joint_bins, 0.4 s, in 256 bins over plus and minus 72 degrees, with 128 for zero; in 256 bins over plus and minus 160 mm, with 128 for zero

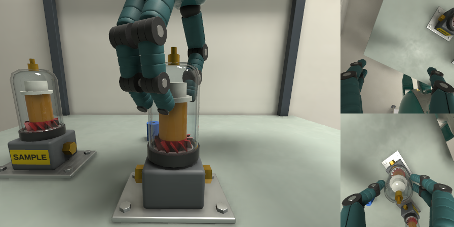R joints 131 68 -83 133 -68 81 148, 342 -113 123, 1 0 -100, -56 83 -1, 53, tips 0 -35 145, 12 36 146, -12 36 147. L joints 120 88 -72 132 -65 92 -18, 361 222 153, 0 0 -100, 0 -100 0, 126, tips 0 75 145, 12 -74 147, -12 -74 147. Torso joints 405. Base. Head -24 12. Camera 184 -38 136, 89 -40 -21, -41 -91 0

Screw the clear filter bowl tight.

120 127 138 128 127 133 48 129 128 126 128 128 130 128 128 131 128 128 128 128 128 128 128 128 255 128 128 128 128 128 128 128 128 128 128 128 128 128 128 128
